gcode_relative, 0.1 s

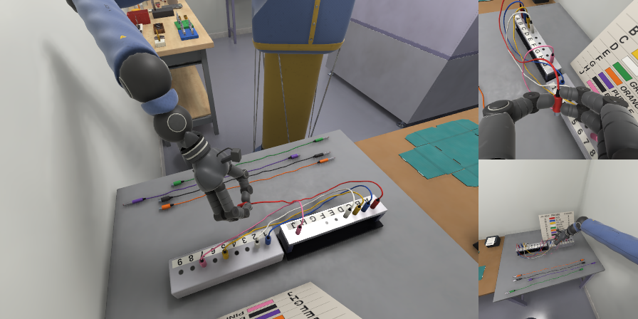R 882 -102 178, 17 57 -80, 99 -10 13, 7, tips 0 -17 159, 15 11 160, -15 15 161. Base. Camera 1154 -41 652, -66 -17 -73, -19 98 -5

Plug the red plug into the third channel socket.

G91 G1 X15.4 Y6.1 Z11.2 A6.1 B0.4 C-0.7 S0.0
